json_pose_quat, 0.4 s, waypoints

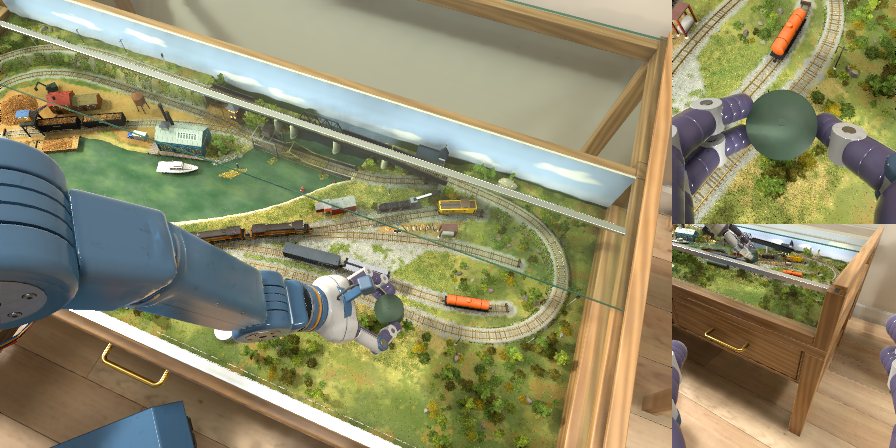R 619 -341 168, 32 92 -22, 94 -30 14, 126, tips 0 -75 146, 12 74 147, -12 74 147. L 690 189 78, 74 -9 -67, -14 -99 -2, 38, tips 0 27 145, 12 -28 146, -12 -28 146. Camera 539 4 796, 17 43 -89, 93 -38 -1
{"right": {"position": [0.619, -0.341, 0.168], "rotation": [0.322, -0.603, -0.498, -0.534], "gripper": 0.126, "thumb": [0.000, -0.075, 0.146], "index": [0.012, 0.074, 0.147], "middle": [-0.012, 0.074, 0.147]}, "left": {"position": [0.690, 0.189, 0.078], "rotation": [0.018, 0.912, -0.069, 0.404], "gripper": 0.038, "thumb": [0.000, 0.027, 0.145], "index": [0.012, -0.028, 0.146], "middle": [-0.012, -0.028, 0.146]}}

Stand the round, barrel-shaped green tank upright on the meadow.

{"left": {"position": [0.653, 0.135, 0.071], "rotation": [0.078, 0.903, -0.236, 0.351], "gripper": 0.023, "thumb": [0.000, 0.018, 0.142], "index": [0.012, -0.020, 0.144], "middle": [-0.012, -0.020, 0.144]}}
